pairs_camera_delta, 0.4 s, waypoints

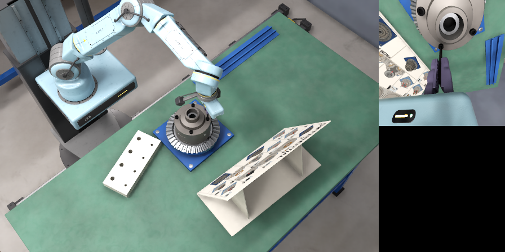R 60 -61 1483, 4 49 87, -46 -76 45, 5. Base. Camera 1453, -4 -49 -87

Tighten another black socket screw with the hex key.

position x=-1 y=+1 z=-1 rotation rx=-1.4 ry=-17.5 rz=-30.8 grip=-5
